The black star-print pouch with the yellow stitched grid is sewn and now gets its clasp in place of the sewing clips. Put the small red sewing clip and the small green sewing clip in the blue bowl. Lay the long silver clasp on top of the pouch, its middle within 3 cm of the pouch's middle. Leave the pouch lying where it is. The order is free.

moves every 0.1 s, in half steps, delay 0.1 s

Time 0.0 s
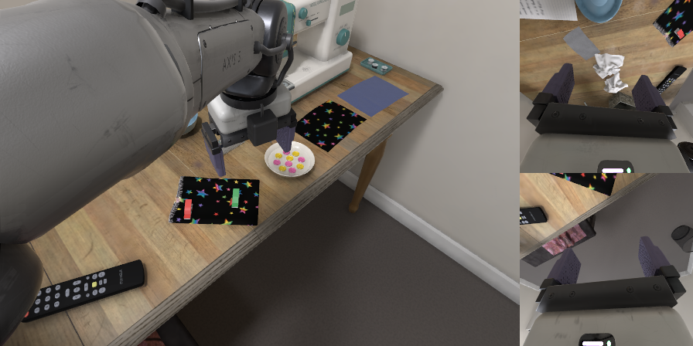C548 R496579331502600506590496544094e467512254 L423581405504600499539497408094e347542441

hold
B500497500
B500487500
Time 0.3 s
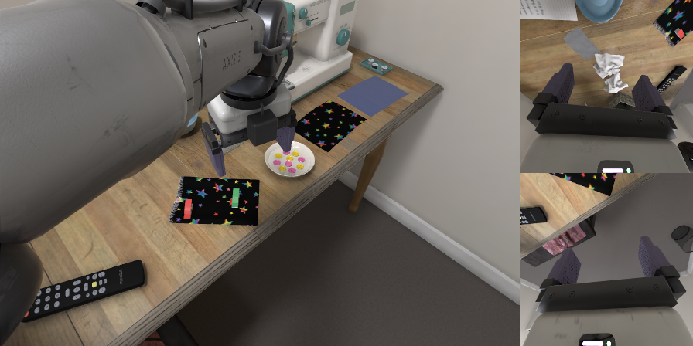C548 R496579331502600506590496544094e467512254 L423581405504600499539497408094e347542441

B500474500
B500461500
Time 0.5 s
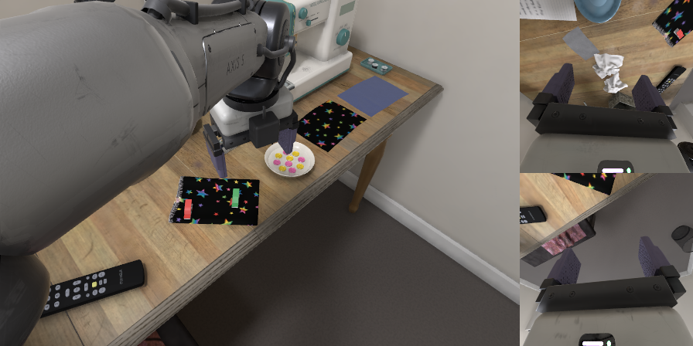C548 R497579330502600506590496544094e469512253 L425581404504600499539497408094e349542439

B500450500
B500442500
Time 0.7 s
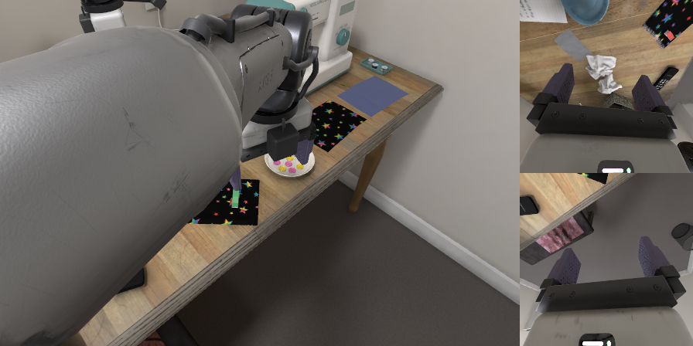C548 R504579323502600506590496544094e474512248 L431581397504600498539497408094e354542434

B500436500
B500433500
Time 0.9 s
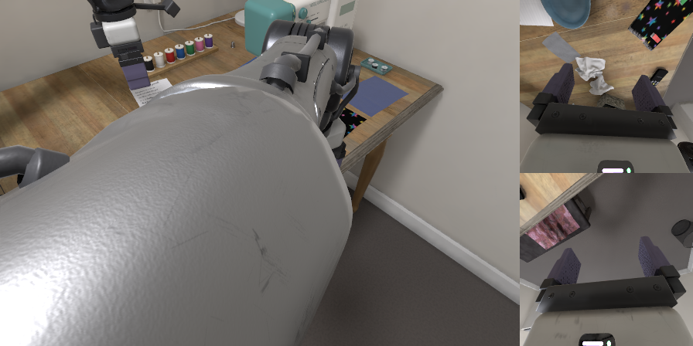C548 R512579314502600506590496544094e482512239 L439581388504600498539497408094e362542426

B500432500
B500435499
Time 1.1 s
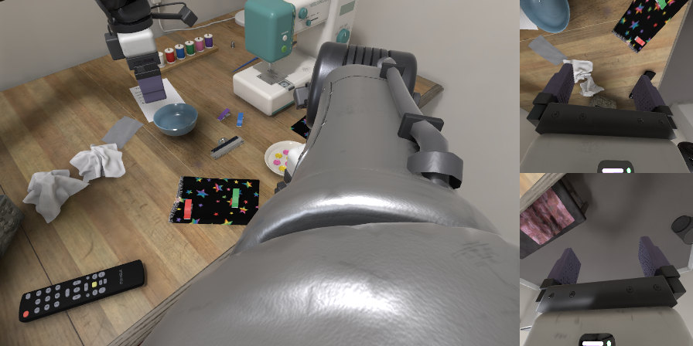C548 R522579303502600506590496544094e491512229 L449581378504600498539497408094e371542416

B500440499
B500448500
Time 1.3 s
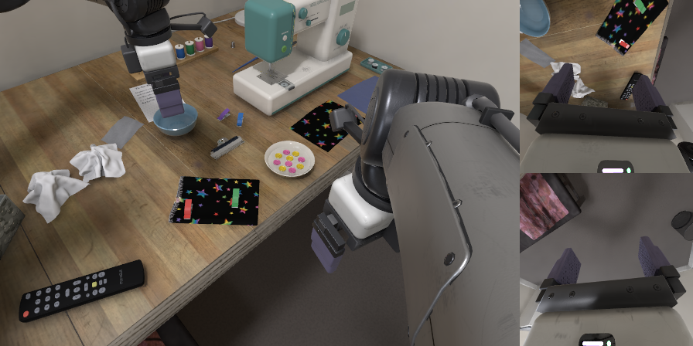C548 R532578293502600506590496544094e500512219 L459581368504600498539497408094e381542406

B500458500
B500470500
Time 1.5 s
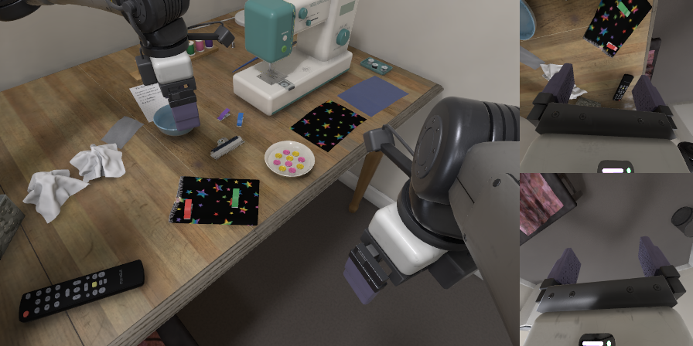C548 R539578286502600506590496544094e508512211 L466581360504600498539497408094e389542397

B500483500
hold
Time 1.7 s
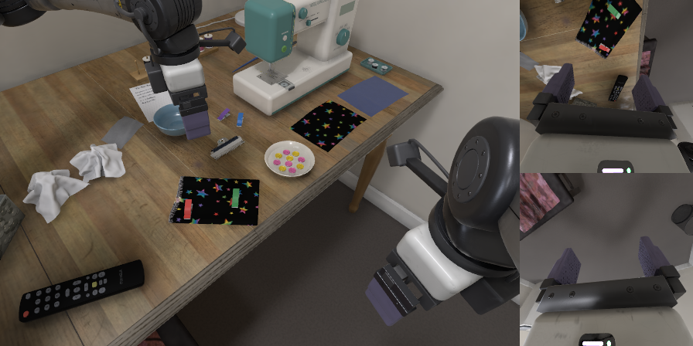C548 R543578281502600506590496544094e513512206 L470581356504600498539497408094e393542392

hold
hold
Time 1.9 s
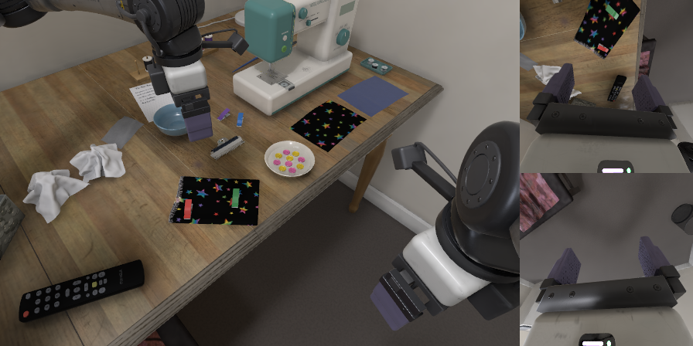C548 R543578281502600506590496544094e514512204 L470581356504600499539497408094e395541391

hold
hold
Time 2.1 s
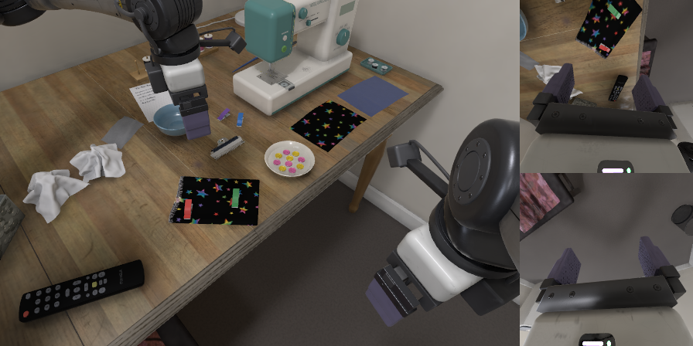C548 R542579282502600506590496544094e514512205 L470581356504600499539497408094e394541391

hold
hold
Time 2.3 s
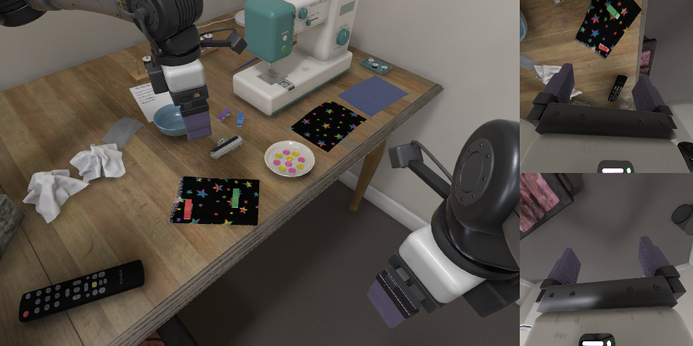C548 R543579282502600506590496544094e514512205 L470581356504600498539497408094e394542391

L503508501502496499460
L507516501505490496460
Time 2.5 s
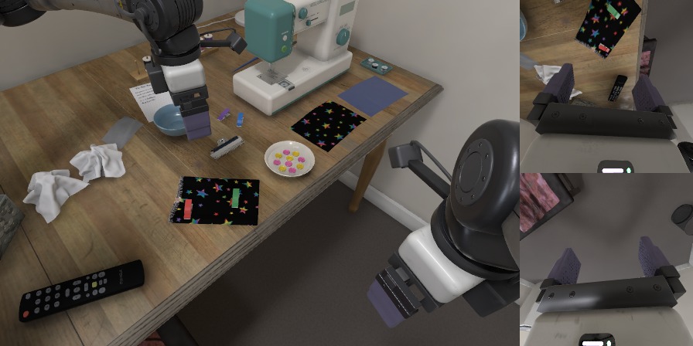C548 R543579282502600506590496544094e514512205 L470581356504600499539497408094e394542391

L512530501508482494460
L514540502512474492500
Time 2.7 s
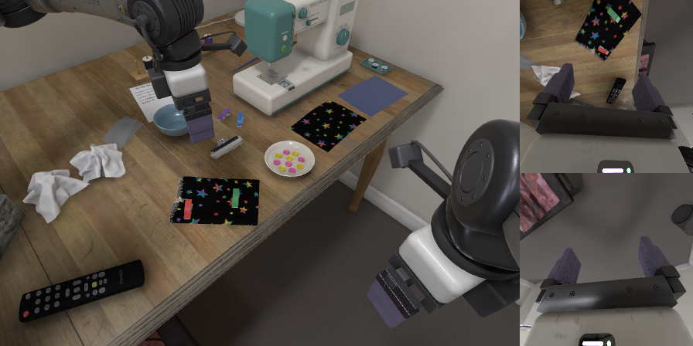C548 R543579282502600506590496544094e514512205 L471583356506600501543498410094e395542391

L517550503515470490500
L519552502517468490460
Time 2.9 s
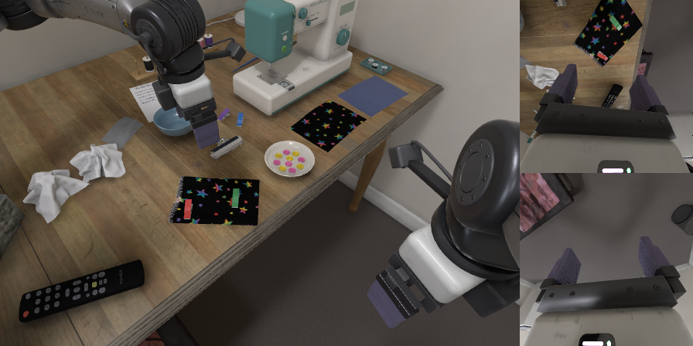C548 R543579282502600506590496544094e514512205 L472588356508599506552501415080e396543391

L519554502516468488462
L519554502516468488500
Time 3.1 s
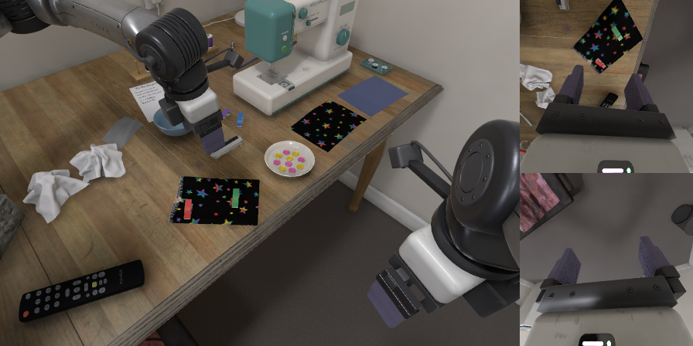C548 R543579282502600506590496544094e514512205 L474594357511599513562504421062e397544391

L519554502516466488500
L519552502517466490500
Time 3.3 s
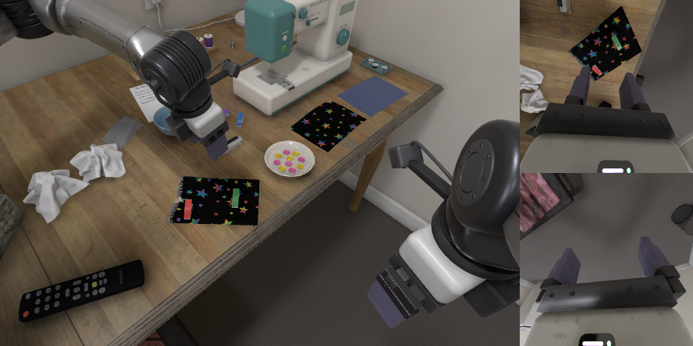C548 R543579282502600506590496544094e514512205 L476599357513597520570505429044e400546390

L520552504517466490500
L520552504516468488500
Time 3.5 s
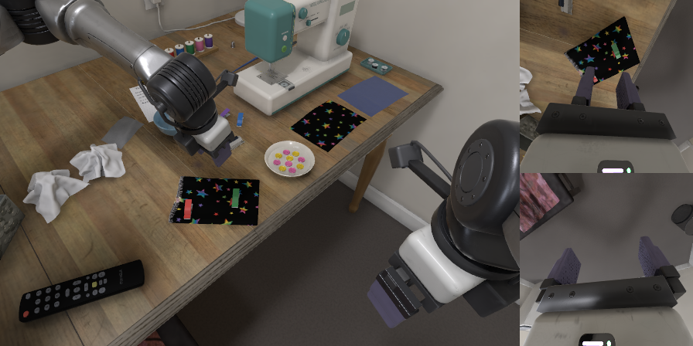C548 R543579282502600506590496544094e514512205 L478605357514595528579506439037e403548388

L517554503516468488500
L517554503515468490500e538518477
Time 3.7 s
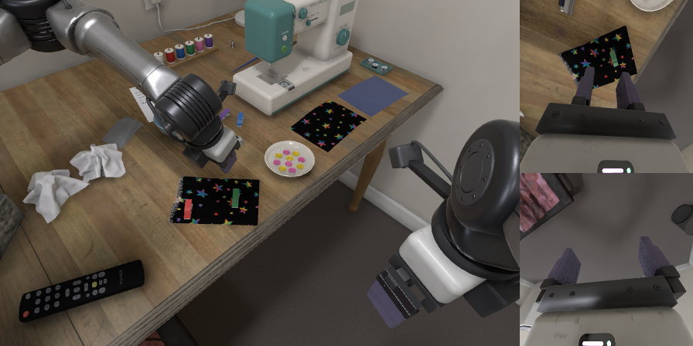C548 R543579282502600506590496544094e514512205 L480610358515593535586506449037e406550387

L519552502515466490500e538522477
L519550502516466488500e541528474
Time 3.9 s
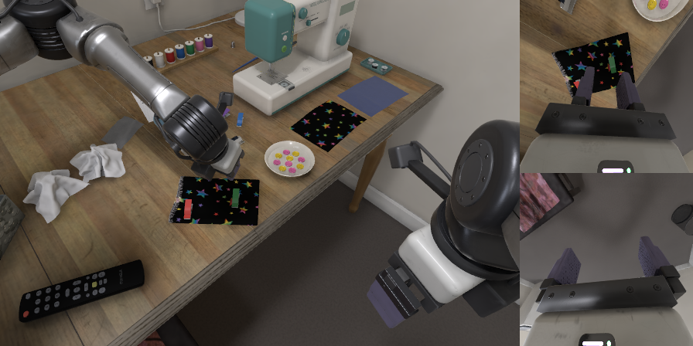C548 R543579282502600506590496544094e514512205 L482616358513590541591505460037e410552385

L516550501516468488500
L513548500515472490500
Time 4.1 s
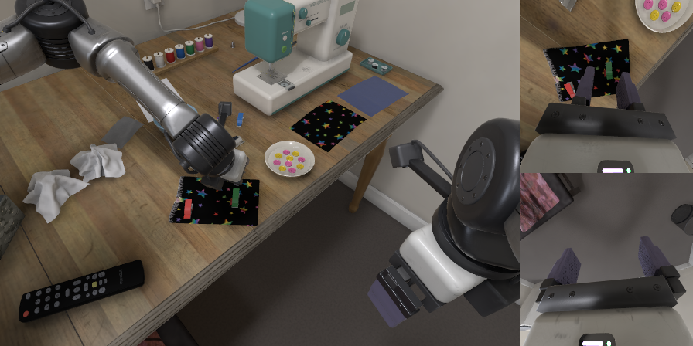C548 R543579282502600506590496544094e514511205 L484621358512587548596503471037e414555382

L510534502510478493500
L507522501506486495500
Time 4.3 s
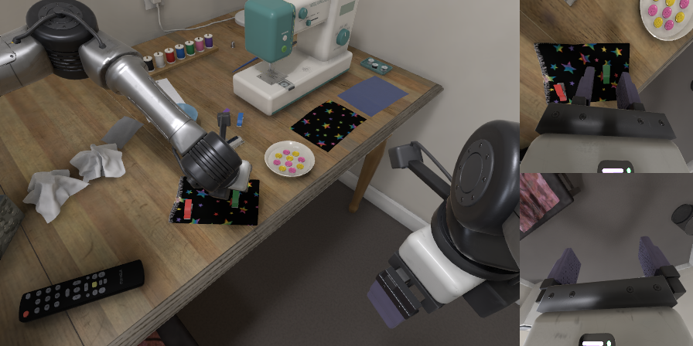C548 R543579282502600506590496544094e514512205 L485625358509584553598501481037e418559379

hold
L500504500502498499500
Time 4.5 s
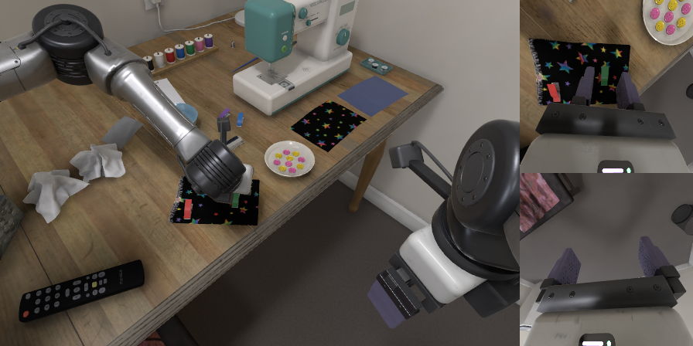C548 R543578282502600506590496544094e514512205 L486627358509583555599500485037e419561378

hold
L500500500
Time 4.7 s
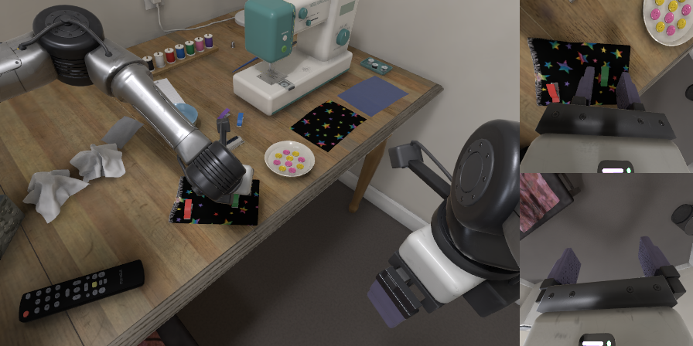C548 R543579282502600506590496544094e514512205 L486628358508583555599500485037e420561378

hold
hold
L502506504
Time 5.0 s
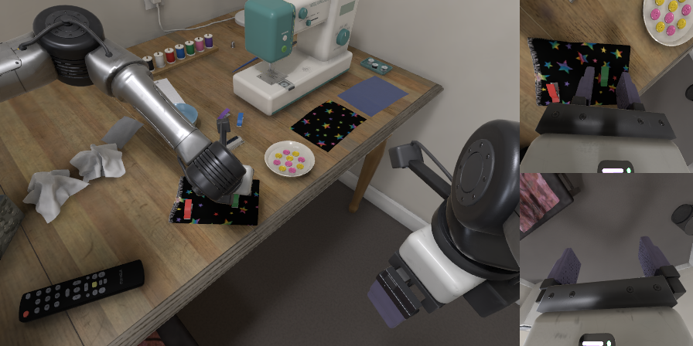C548 R543579282502600506590496544094e514512205 L486627358508583555599500485037e420561378

L502516508500498500500
L503530512501496502500
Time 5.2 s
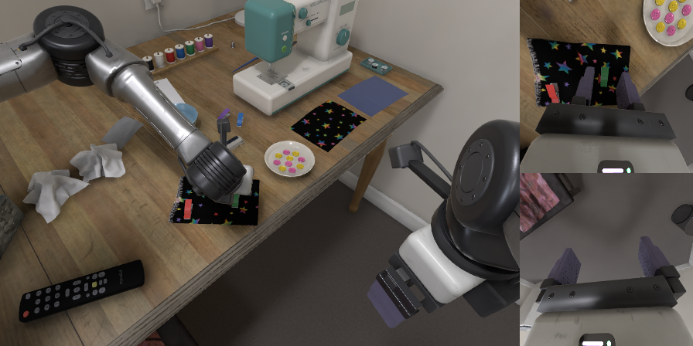C548 R543579282502600506590496544094e514512205 L486628359508583555599500485037e420561378

L503540512501494502500
L503542510
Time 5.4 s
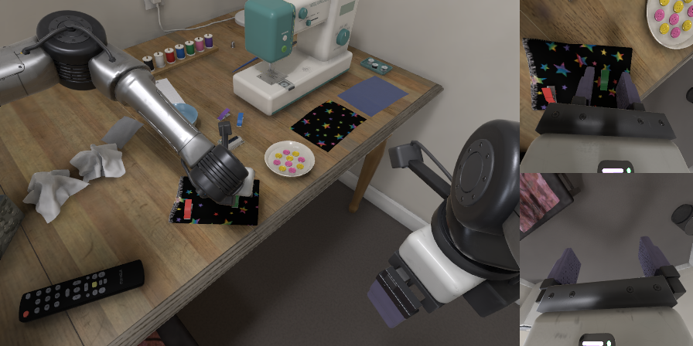C548 R543579282502600506590496544094e514512205 L486632360507583556599501487037e420563377

L501536506499498498491
L499524503
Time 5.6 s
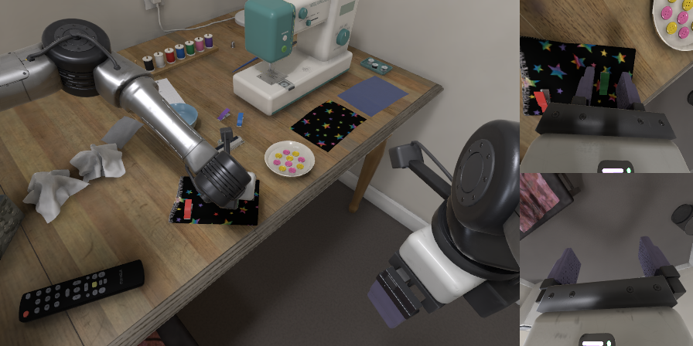C548 R543579281502600506590496544094e514512205 L487636361506583556599501488037e421566377

L500512500500500500500
L500504500
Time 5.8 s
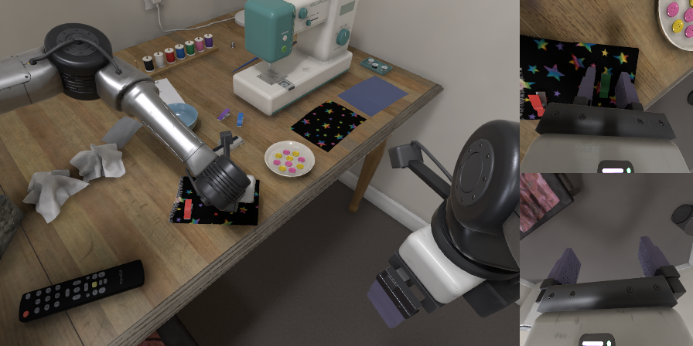C548 R543579282502600506590496544094e514512205 L487638361506583556599500489030e421568377

L500502500
L500500500500500500471
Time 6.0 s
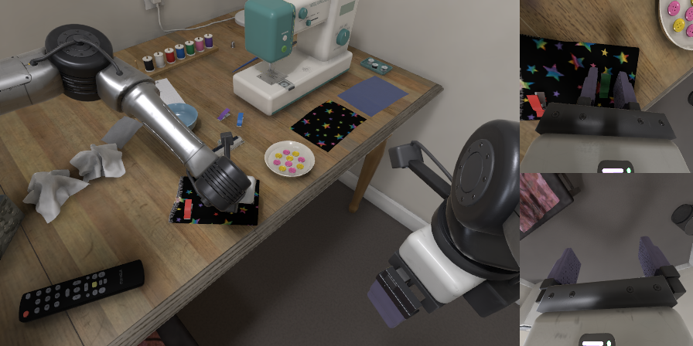C548 R543579282502600506590496544094e514512205 L487638361506583556599500489028e421568377

L500500500
hold
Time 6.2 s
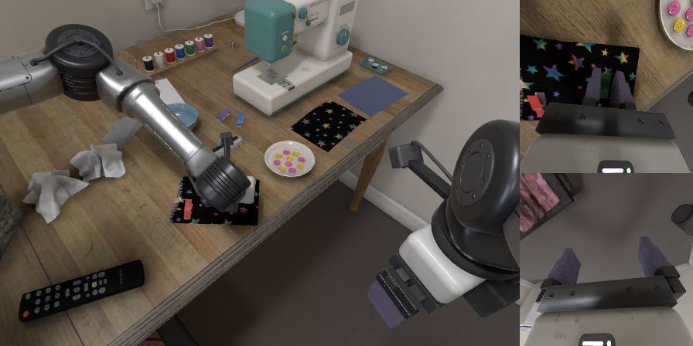C548 R543579282502600506590496544094e514512205 L487638361506583556599500489015e421568377

hold
hold
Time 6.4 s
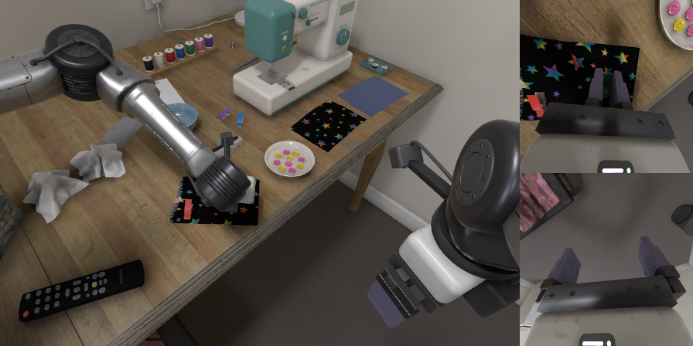C548 R543579282502600506590496544094e514512205 L487638361506583556599500489013e421568377

hold
L500492500
L499480503
L495460509500502500500
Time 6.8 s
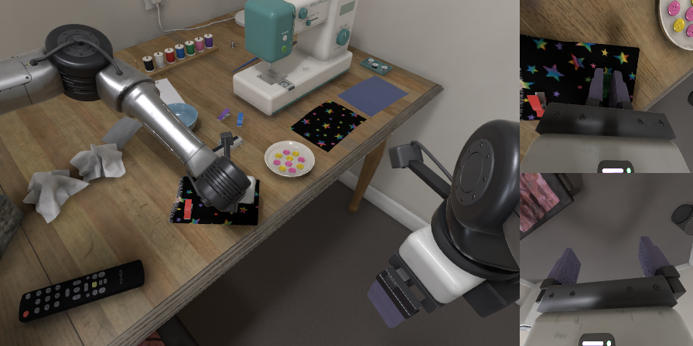C548 R543579282502600506590496544094e514512205 L487638361506583556599500489013e421568377

L488442517498506501500
L476434534498510501500e460446532
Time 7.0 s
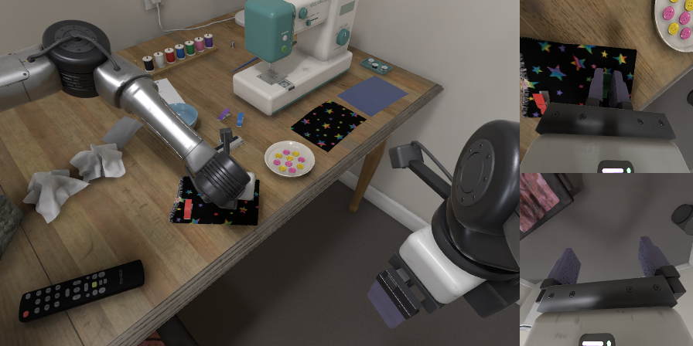C548 R543579281502600506590496544094e514512205 L486634362506583556599500488013e420566378

L464440550498514501500
L451458568500516500500
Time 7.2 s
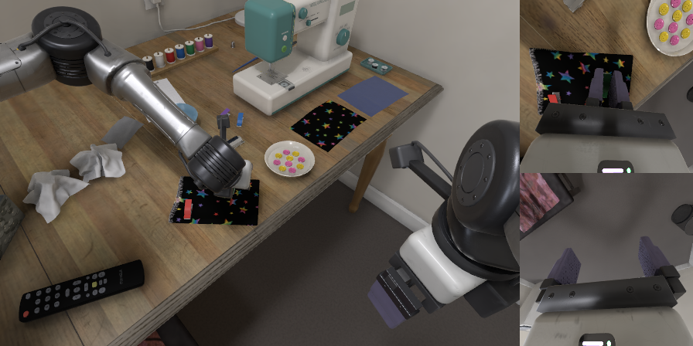C548 R543579281502600506590496544094e514512205 L484628365508583555599500485013e416561381

L441476581498516501500
L434490589498514501500
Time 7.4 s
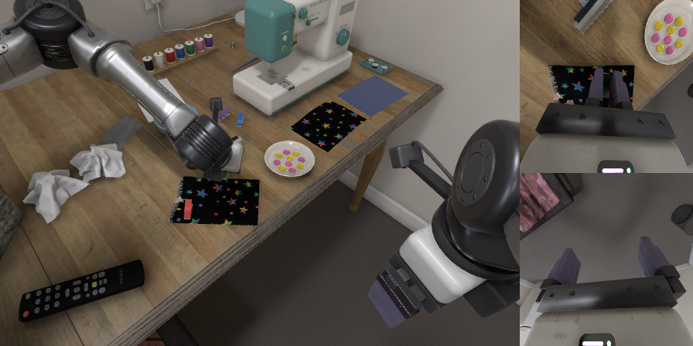C548 R543578282502600506590496544094e514512205 L480623371511583554598500479013e409556386

L434496594498514501500e400484546
L434498594500516500500
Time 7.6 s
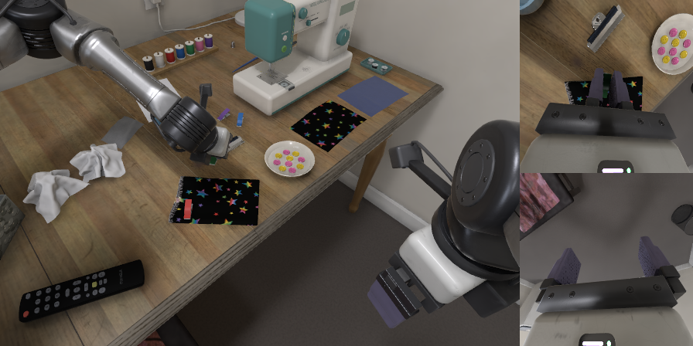C548 R543579282502600506590496544094e514512205 L473621380514584553597500474013e399555392

L434496594500516500500
L431496593498516501500
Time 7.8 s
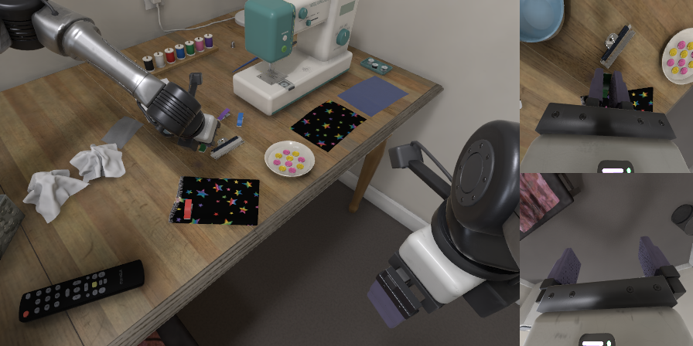C548 R543579282502600506590496544094e514512205 L467621390517584552595500468013e388553396

L431498593498516501500e395496522
L433498592498516501500e400494515
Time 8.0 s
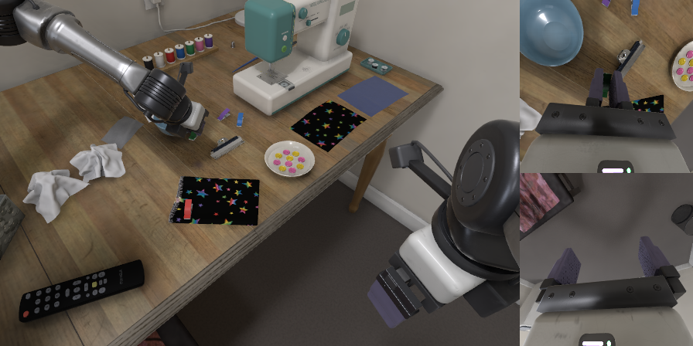C548 R543578282502600506590496544094e514512205 L460621400520584550593500463013e377554399

L435500591500516500500e407502509
L441510584500514500500e420508505
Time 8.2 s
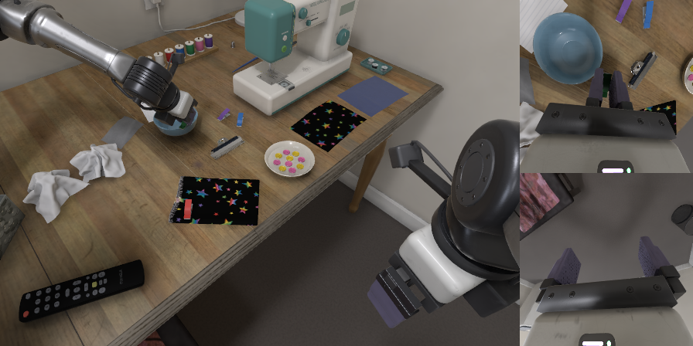C548 R543578282502600506590496544094e514512205 L453620409522585549591500458013e367553401

L448518572500514500500
L464518550500512500500
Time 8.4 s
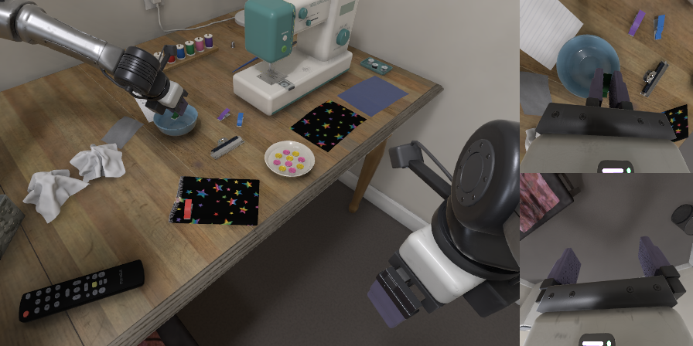C548 R543579282502600506590496544094e514512205 L446621418525585547588501453013e359554401

L477518531
L489510514500502500500
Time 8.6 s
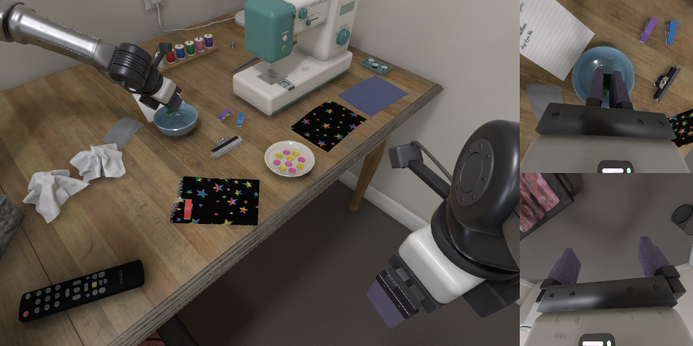C548 R543579282502600506590496544094e514512205 L442623424527585546586500449013e353555401

hold
hold
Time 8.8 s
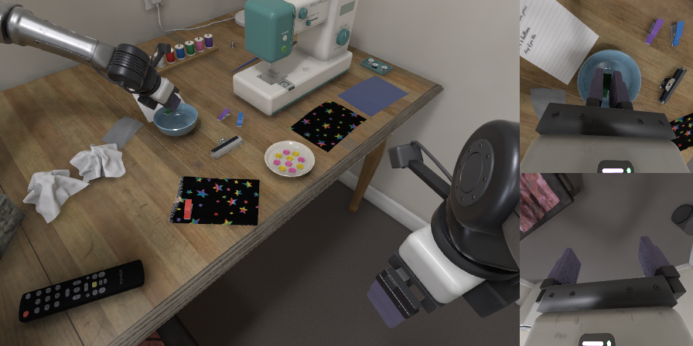C548 R543579282502600506590496544094e514512205 L441625426527585546585500448013e352556401

hold
L502500499
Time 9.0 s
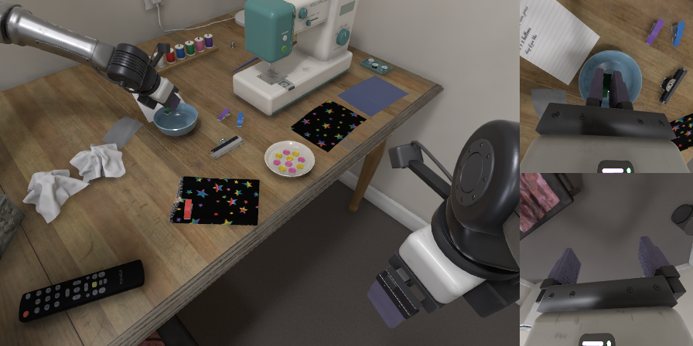C548 R543579282502600506590496544094e514512205 L441624426527585546585500448013e352556401

hold
hold
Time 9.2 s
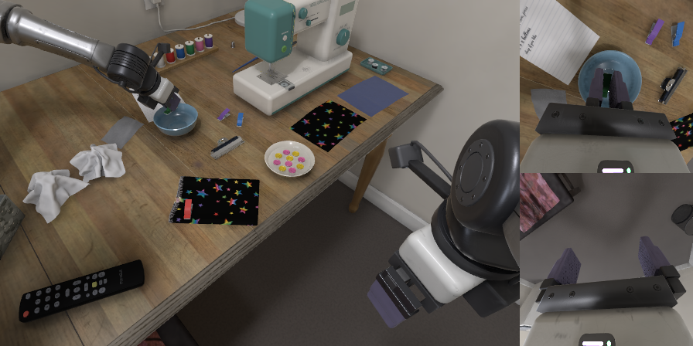C548 R543579282502600506590496544094e514512205 L441624426527585546585500448013e352556401

hold
L500508500498502501500
L500518500
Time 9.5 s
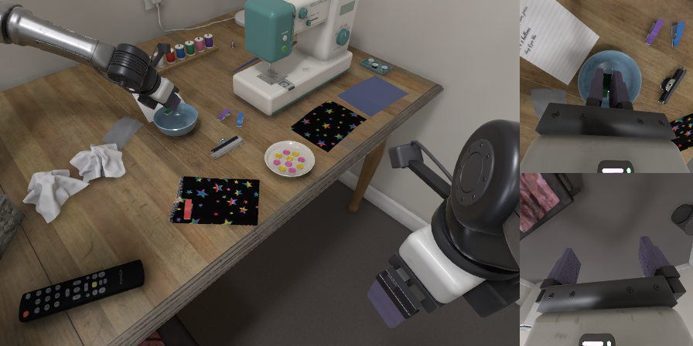C548 R543579282502600506590496544094e514512205 L441624426527585546585500448013e352556402

L500534500
L500544500
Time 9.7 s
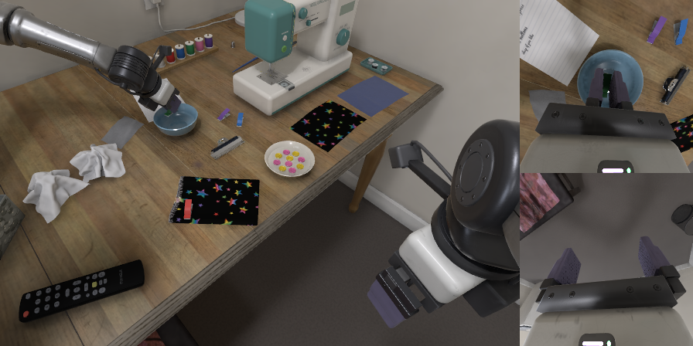C548 R543579282502600506590496544094e514512205 L441627426527585545585500447013e352557402

L500544500
L500538500e512512501
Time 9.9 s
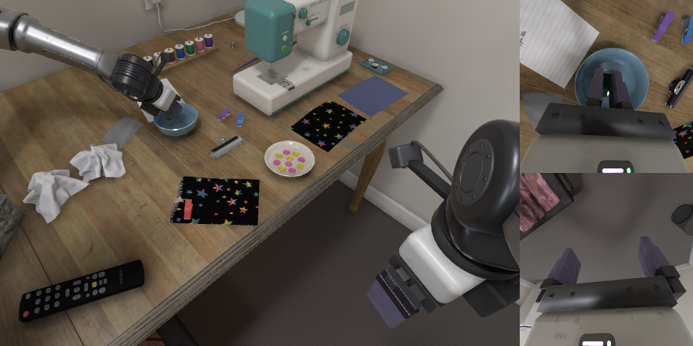C548 R543579282502600506590496544094e514512205 L441632426527585545585500447013e353559402

L500526500
L500514500500500500514
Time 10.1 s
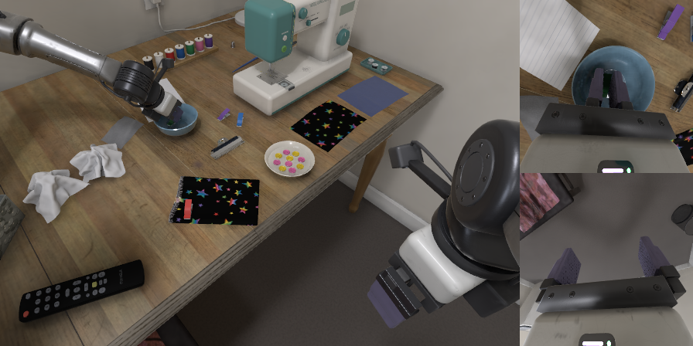C548 R543578282502600506590496544094e514512205 L441635426527585545585500447013e354560402

L500506500499500498508
hold
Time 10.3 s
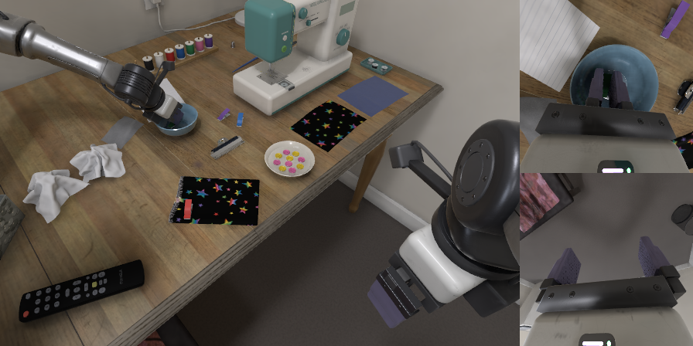C548 R543579282502600506590496544094e514511205 L441636426527585545585500447013e355561402

L500500500500500500500
hold
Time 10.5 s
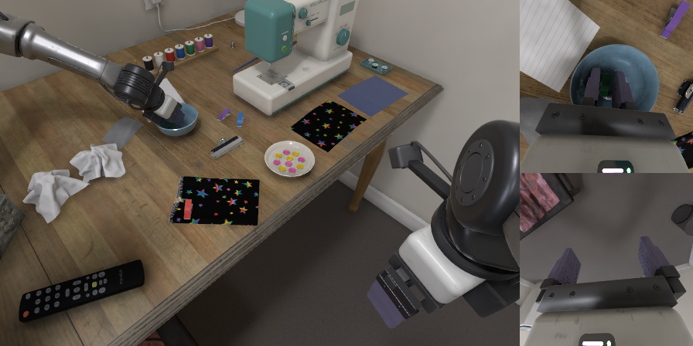C548 R543579282502600506590496544094e514511205 L441637426528585545585500447021e355561402

hold
hold
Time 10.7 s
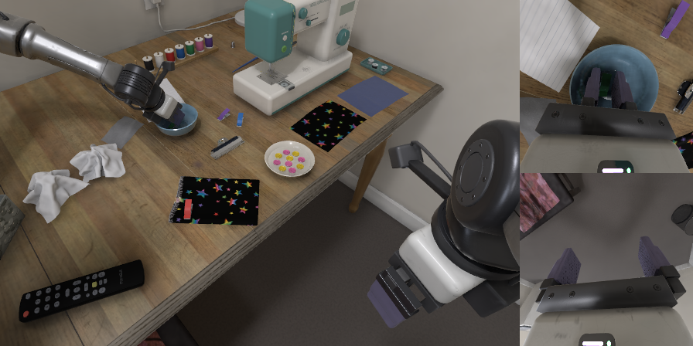C548 R543579282502600506590496544094e514511205 L441637426528585545585500447021e355561402

hold
L500486500
L502472499
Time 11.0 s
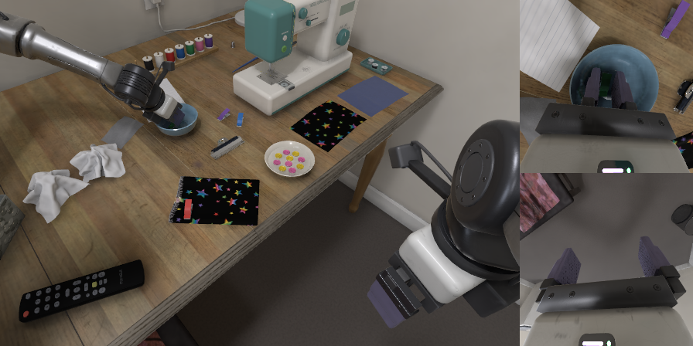C548 R543579282502600506590496544094e514511205 L441636426528585545585500447021e355561402

L501452493
L505442482500496500516
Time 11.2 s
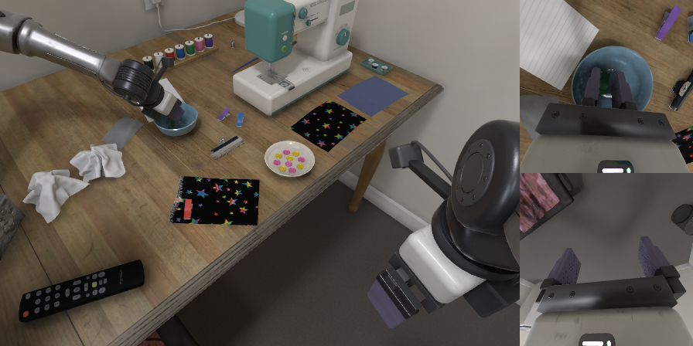C548 R543579282502600506590496544094e514511205 L441633426528585545585500447021e354560402

L511446457500492500500e504472498
L519462429500486500500e526476499
